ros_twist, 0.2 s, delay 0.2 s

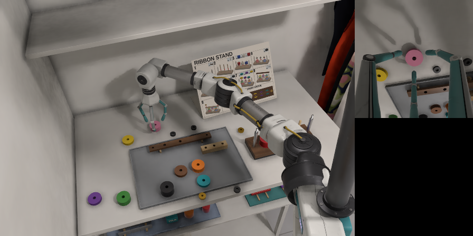R 636 -605 38, 0 0 -100, -94 35 0, 76, tips 0 -44 199, 39 22 199, -38 23 199. Base. Camera 317 457 1133, 13 -70 -70, -99 -12 -7

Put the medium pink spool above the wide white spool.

twist: {linear: {x: -0.001, y: 0.002, z: -0.013}, angular: {x: 0.00, y: 0.00, z: 0.00}}
gripper: {position: 0.076}
thumb: {thumb_x: 0.000, thumb_y: 0.000, thumb_z: 0.000}
index: {index_x: 0.000, index_y: 0.000, index_z: 0.000}
middle: {middle_x: 0.000, middle_y: 0.000, middle_z: 0.000}
cmd_vel: {linear: {x: 0.000, y: 0.000}, angular: {z: 0.00}}
